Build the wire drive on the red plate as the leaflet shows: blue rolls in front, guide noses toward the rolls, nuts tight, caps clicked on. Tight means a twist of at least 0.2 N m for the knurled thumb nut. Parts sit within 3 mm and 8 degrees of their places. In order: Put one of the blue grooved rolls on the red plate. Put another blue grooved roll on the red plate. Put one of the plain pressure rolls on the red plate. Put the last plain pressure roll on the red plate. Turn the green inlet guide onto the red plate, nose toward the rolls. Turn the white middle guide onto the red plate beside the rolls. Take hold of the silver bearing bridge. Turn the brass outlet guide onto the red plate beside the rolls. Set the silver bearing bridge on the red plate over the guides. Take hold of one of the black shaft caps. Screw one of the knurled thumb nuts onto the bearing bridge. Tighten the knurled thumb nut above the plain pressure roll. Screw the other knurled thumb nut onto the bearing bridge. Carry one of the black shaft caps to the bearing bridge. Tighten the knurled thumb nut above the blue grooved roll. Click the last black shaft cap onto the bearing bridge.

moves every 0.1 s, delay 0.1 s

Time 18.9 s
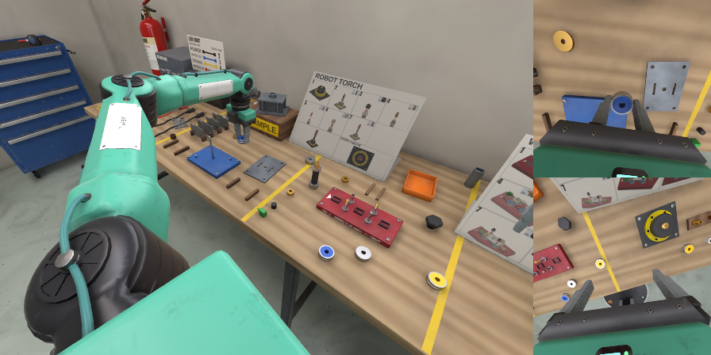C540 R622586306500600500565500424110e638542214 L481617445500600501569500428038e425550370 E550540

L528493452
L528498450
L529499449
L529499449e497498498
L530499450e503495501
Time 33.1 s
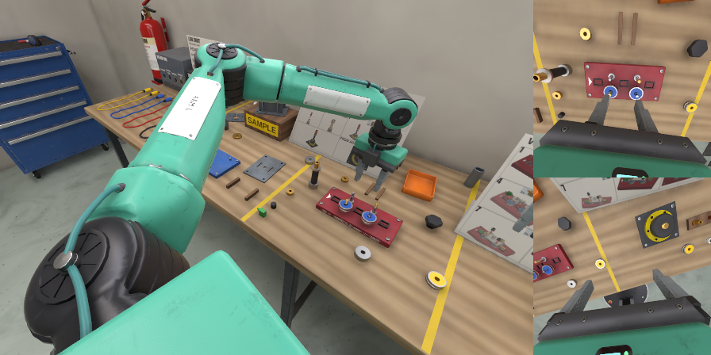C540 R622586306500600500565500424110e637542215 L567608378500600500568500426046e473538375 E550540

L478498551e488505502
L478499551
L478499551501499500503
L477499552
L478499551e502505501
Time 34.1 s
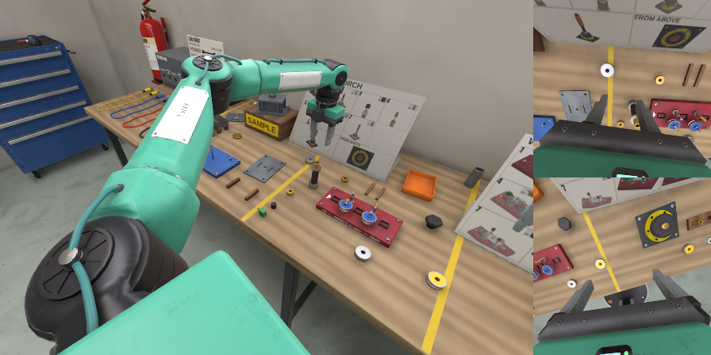C540 R622586306500600500565500424110e637542214 L545610432500600500568499427052e471546377 E550540

L491543521e518525500
L496541509
L499532502
L499518499
L500506498
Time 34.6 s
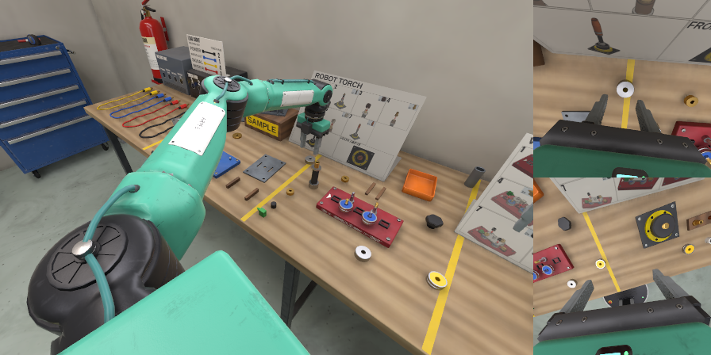C540 R622586306500600500565500424110e637542214 L542629441500600500569500428052e475555377 E550540

hold
hold
hold
L504506499
L508513500
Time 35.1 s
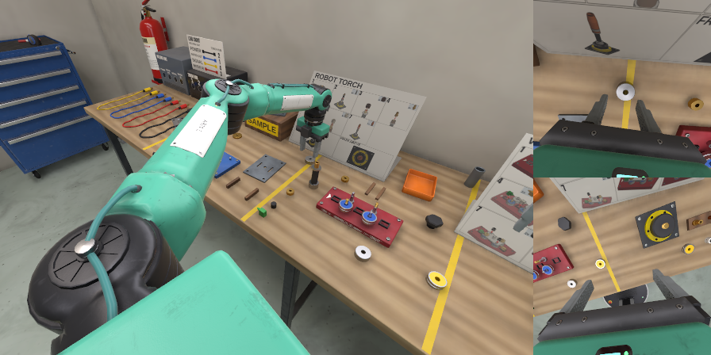C540 R622586306500600500565500424110e637542214 L542630441500600501569501428052e476556377 E550540

L507517499
L503516499
L500513499
L500509498
L500503498
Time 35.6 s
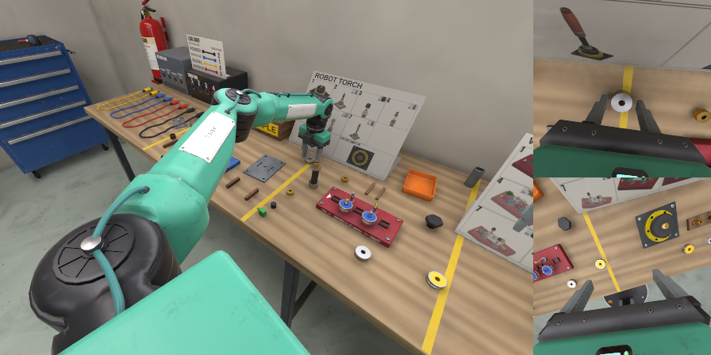C540 R622586306500600500565500424110e637542214 L544639441500600500569500428052e480561376 E550540

hold
hold
L499498499500500500460
L499499499500500500460
L499499498500500500460
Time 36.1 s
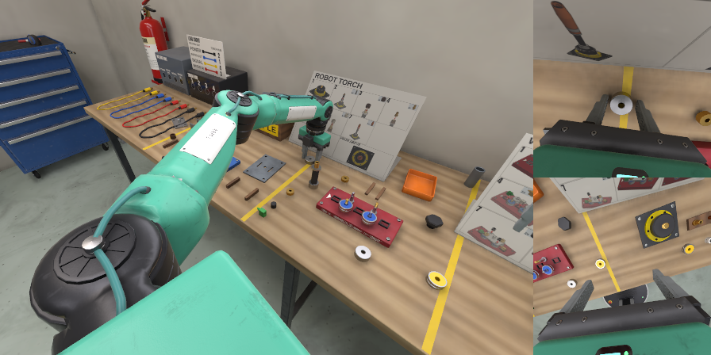C540 R622586306500600500565500424110e637542214 L544639442500600500569500428038e480561376 E550540

hold
hold
hold
L500487498
L501473498e502487500
L505458495e500479499
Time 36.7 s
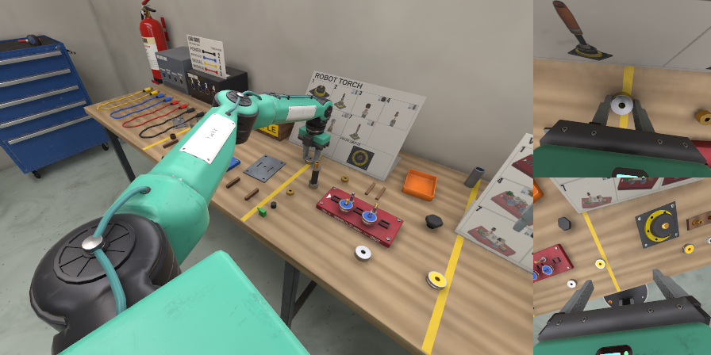C540 R622586306500600500565500424110e637542214 L544637441500600500569500427038e479558376 E550540

L510452490e503479499
L521458483e510482497
L531470475e517487496
L537484468e520491495
L537493463e519495496
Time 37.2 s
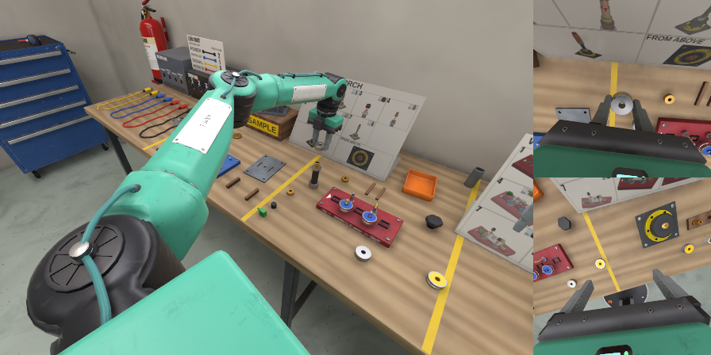C540 R622586306500600500565500424110e637542214 L555618433500600500569501427038e482549375 E550540

L530498456e510497498
L522498452e501494499
L512498448500501499500e493493501
L506498446e489492501
L502499445e489494501
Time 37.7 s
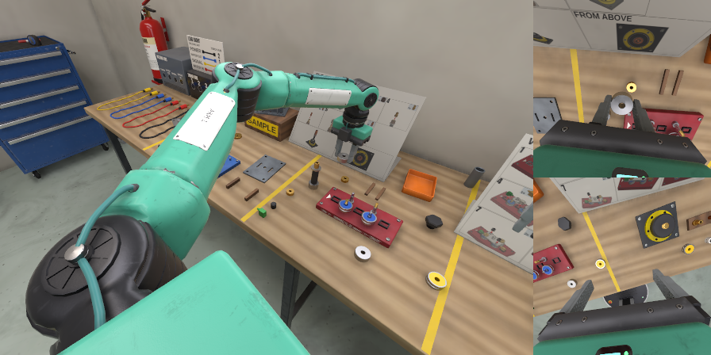C540 R621586306500600500565500424110e637542214 L567618410500600501568501427038e480545375 E550540

L500499446e491493500
L499501449
L500503455
L500507468
L499510480
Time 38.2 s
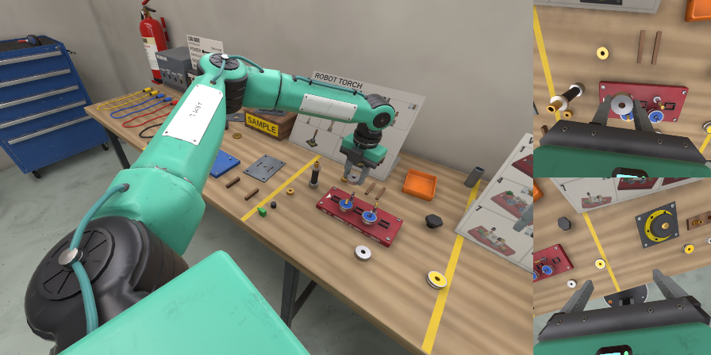C540 R622586306500600500565500424110e637542215 L567619385500600501568501427038e476542376 E550540

L499508491
L499503496
hold
hold
L500499499
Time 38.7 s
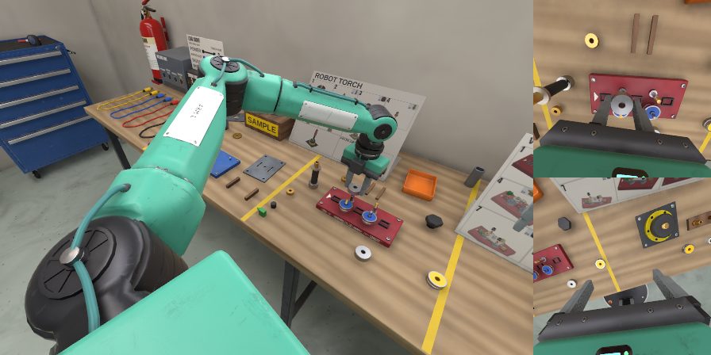C540 R622586306500600500565500424110e637542215 L567622381500600500568500427038e476543376 E550540

hold
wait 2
L499499499
L500500500
L501503500
L501505500
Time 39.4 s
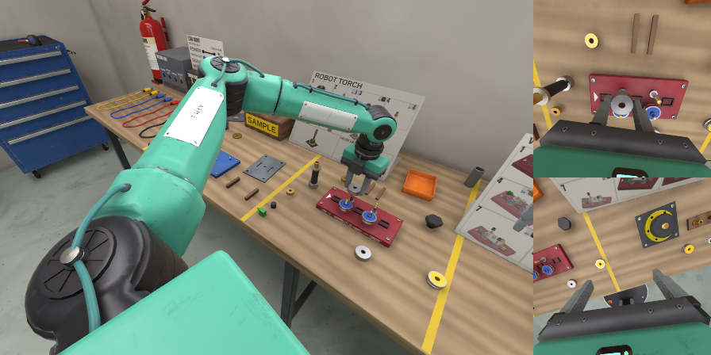C540 R622586306500600500565500424110e637542215 L567623382500600500568500427038e477544376 E550540

L500508500
L500510499
L500513499
L500514499e505506500
L500515500e506506500
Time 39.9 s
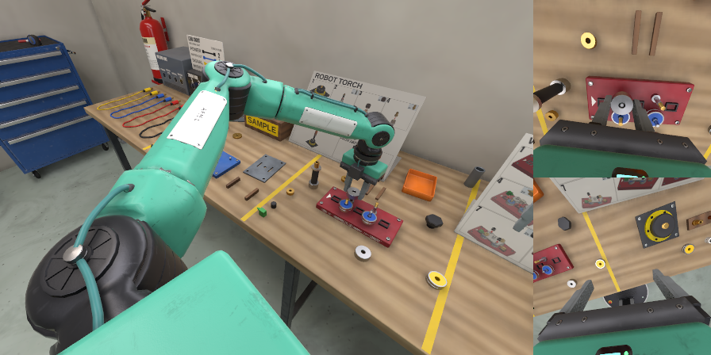C540 R622586306500600500565500424110e637542215 L568628382500600500568500427038e478547376 E550540

L500512499e504506500
L500507499e504505500
L500502500e505501499
hold
hold
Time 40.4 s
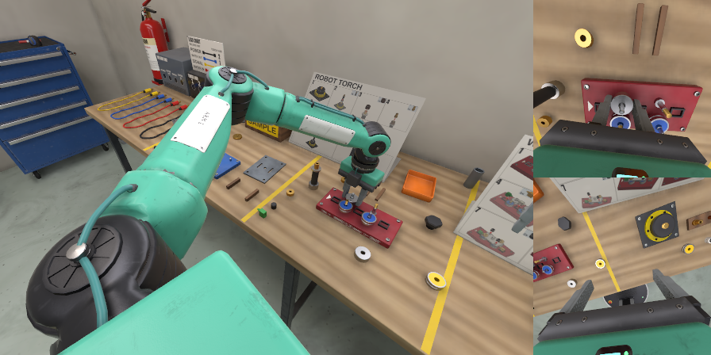C540 R622586307500600500565500424110e637542215 L568632382500600500568500427038e479547376 E550540

L500502500500500500510
L500502500500500500508
hold
L499499498
hold
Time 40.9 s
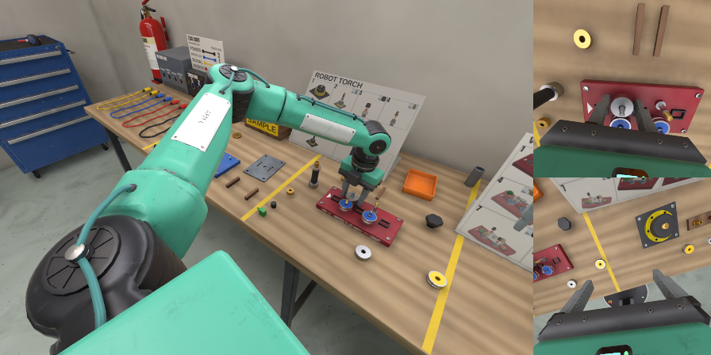C540 R622585306500600500565500424110e637542214 L568633382500600500568500427046e479547376 E550540

hold
hold
hold
L500485499
L500470499
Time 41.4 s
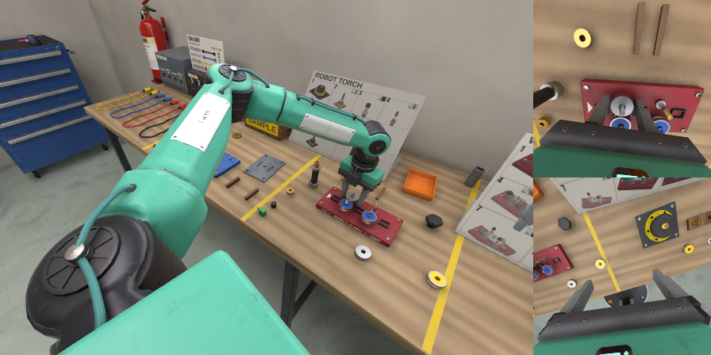C540 R622585306500600500565500424110e637542214 L567631382500600500568500427046e478547376 E550540

L500456498
L499453493e496481498
L497467475500501500500e497483498
L495487455500502500504e498491499
L494499444500503500500e502496499
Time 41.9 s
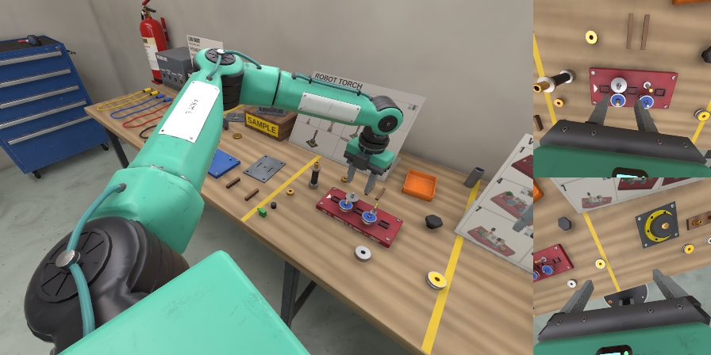C540 R622586306500600500565500424110e637542215 L566615372500600500567500426047e475539375 E550540

L494500443500503500506e506494498
L493502442500503500500
L493506444500503500500
L494518452499503500500
L495530461499503501500
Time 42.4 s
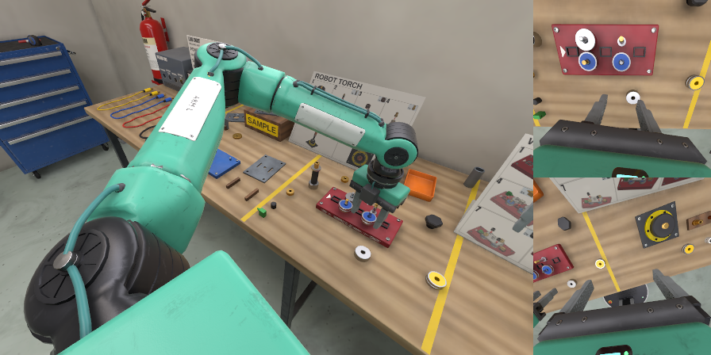C540 R622586306500600500565500424110e637542215 L563619344500600501563500422053e478538375 E550540

L497534476
L498529489500502500500e511511500
L499517497
L499506498
L499501499
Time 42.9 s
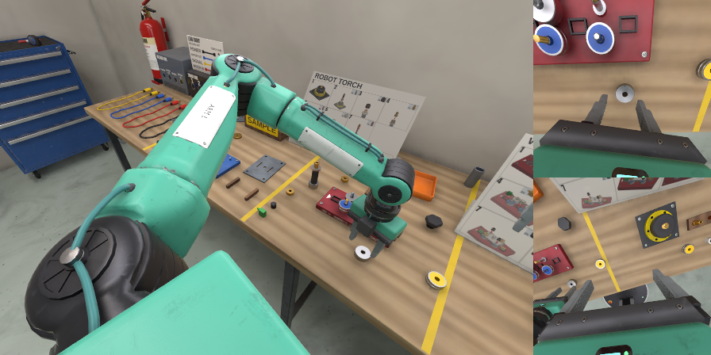C540 R622586306500600500565500424110e637542215 L562631338500600500561500421053e483543375 E550540

hold
hold
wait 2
L503506499
L506513498
L505516498
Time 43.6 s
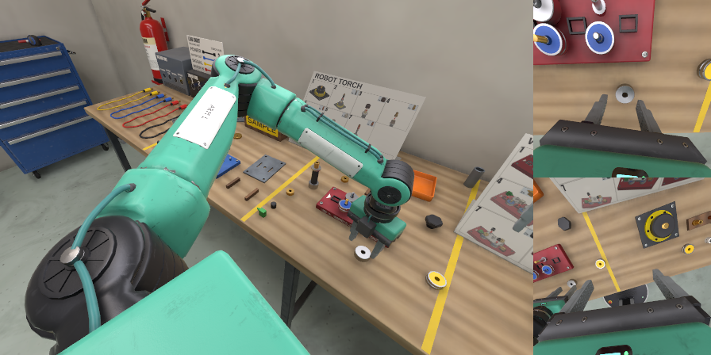C540 R622586306500600500565500424110e637542215 L563633338500600500561500421053e485544375 E550540

L502515499
L500512499
L499508499
hold
L500501500
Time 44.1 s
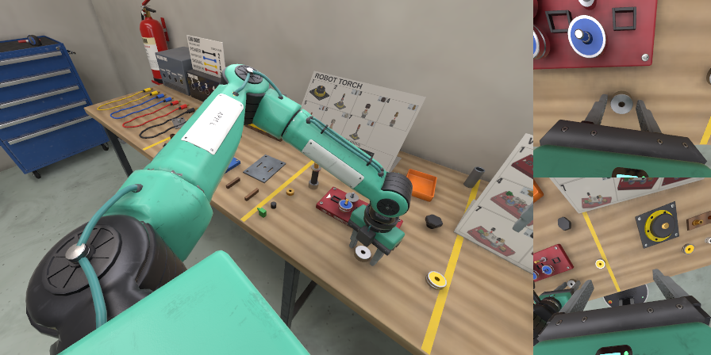C540 R622586306500600500565500424110e637542215 L564640338500600500561500421053e486548375 E550540

hold
L500499499500500500460
L499498499500500500460
L499498499500500500460
L500499499500500500490
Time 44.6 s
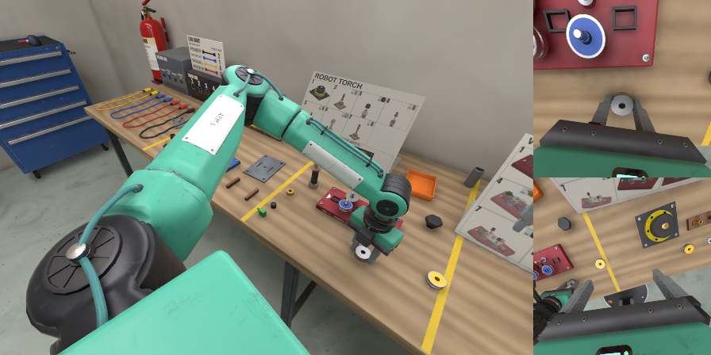C540 R622586306500600500565500424110e637542215 L564640338500600500561500421039e486548375 E550540

L500499499500500500490
L500499499500500500490
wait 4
L499487499
L500474500e497486499
L501461502e493479499
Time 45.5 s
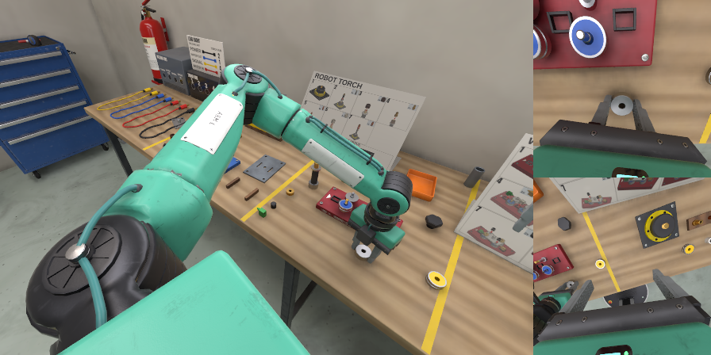C540 R622586306500600500565500424110e637542215 L564635338500600500561500421039e485545374 E550540

L503454504
L507453512
L512459522
L517471532
L520482539e507497498
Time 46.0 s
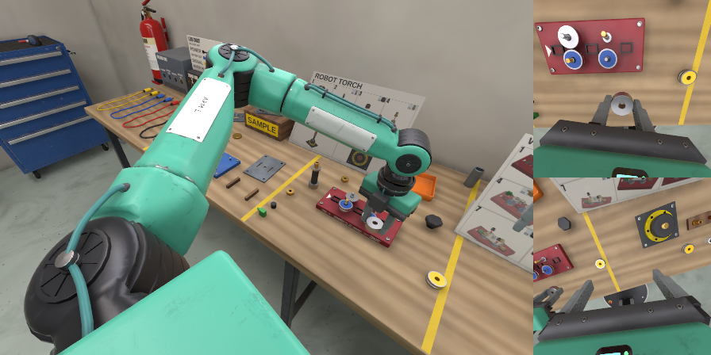C540 R622586306500600500565500424110e637542215 L569614347500600500561500421039e482537374 E550540

L522493542e511501498
L522500542e516507498
L520509537e517511498
L516516531e517513498
L510519519
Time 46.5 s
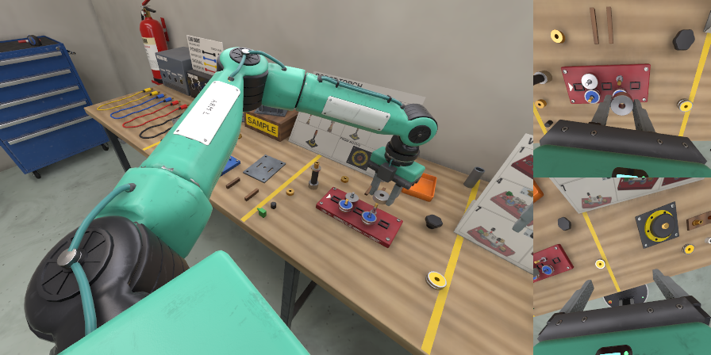C540 R622586306500600500565500424110e637542215 L580616368499600499561500421039e489540373 E550540

L504517508
L501511501
L500504499
hold
L499500498
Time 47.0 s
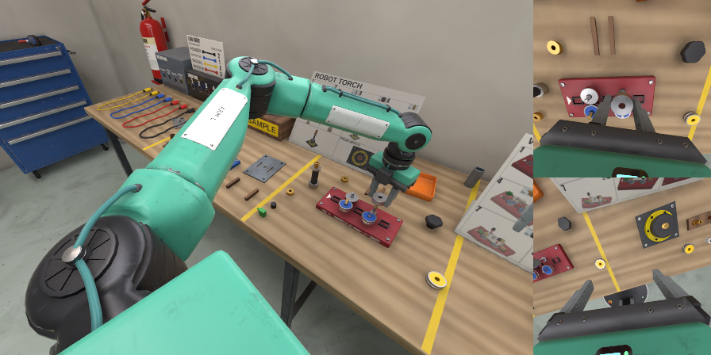C540 R621586306500600500565500424110e637542215 L581622370500600500561500421039e490543373 E550540

hold
L499499499
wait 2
L498500498
L497502497
L498504498
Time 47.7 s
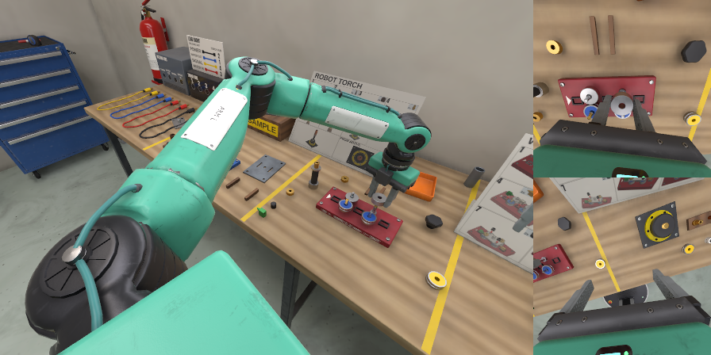C540 R622586306500600500565500424110e637542215 L581622370500600500561500421039e490544373 E550540

L501505500
L501508500
L500511499
L499512499
L499512499
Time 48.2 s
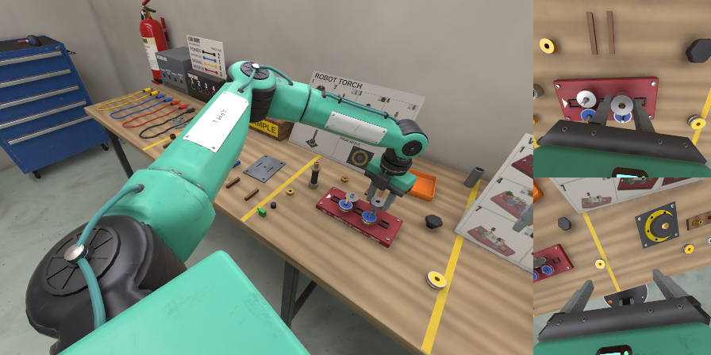C540 R622586306500600500565500424110e637542215 L581627370500600500561500421039e491546373 E550540

L499514499e506506499
L499513499
L499506499
L499501499
hold
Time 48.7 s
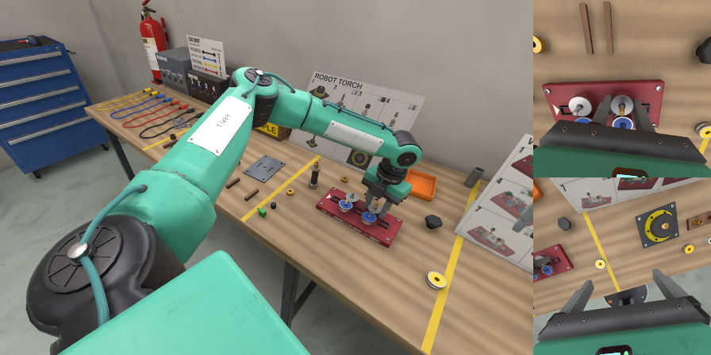C540 R621586306500600500565500424110e637542215 L581633370500600500561500421039e492548373 E550540

hold
L499500499500500500510
L499500499500500500507
hold
L500499499
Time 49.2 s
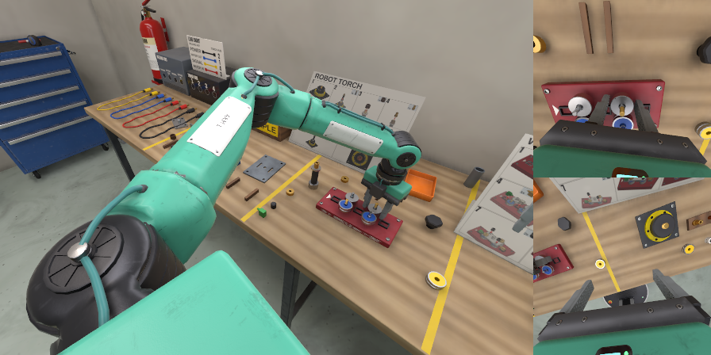C540 R622586306500600500565500424110e637542215 L581633370500600500561500421046e492548373 E550540

hold
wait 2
R512499492500501500500 L499486499
R527499485500501500494 L498471499500499500500
R541499477500502500500 L493458499500492500500
R547499473500502500479 L484455498500485500500e482477501
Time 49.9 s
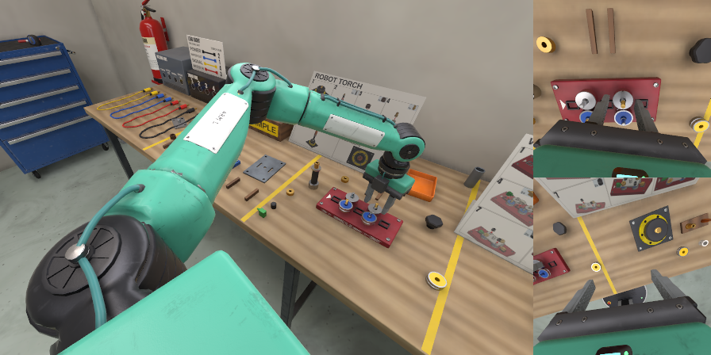C540 R631586301500600500564500423104e639543209 L580624370500600500564500423046e489544373 E550540

R551499471500502500500 L467466500501478500500
R551499471500502500478 L453480500500473500496
R551499472500502499500 L444492500500471500500
R551499473500502499479e503500483 L443497500500471500492e449498503
R552499472500502500500e502499486 L443500500500470500500e447501501
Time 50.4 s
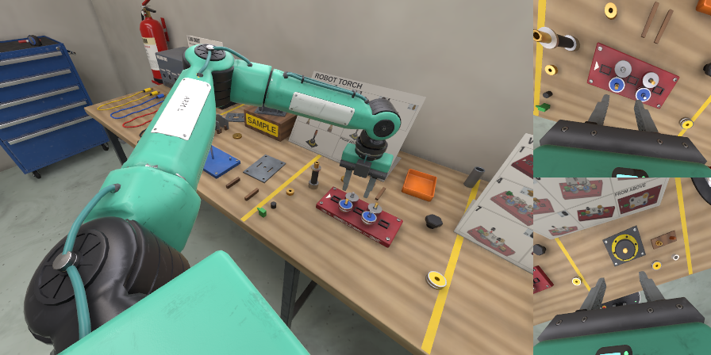C540 R659586287500600500561500421042e642544196 L556613370501600501592500461046e465538376 E550540

R551499472500502500500 L444499500499470500488e448504498
R551500472500502499500 L443500500500471501500
R550500473500502499500 L443499500500471501496
R544499476500502499500 L444499500500471500500
R537499479500502499500 L444500500500471500500
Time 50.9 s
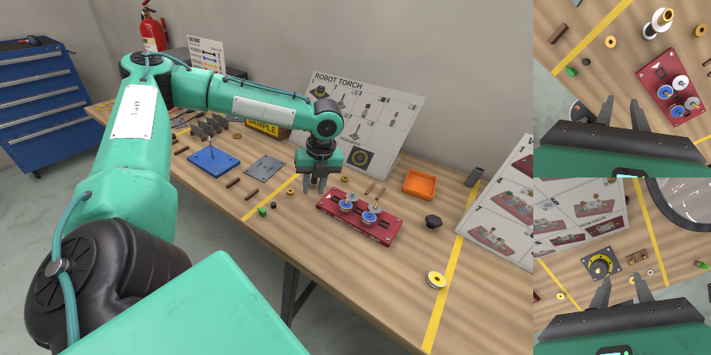C540 R685586274500600500558501418042e643545191 L527613371501600501599499513030e434543373 E550540

R527499485 L444502500500471501500
R517499490500501500500 L445506499499471501500
R508499495 L451517500500471500500
L460528500500472500500
L475532499500478501500
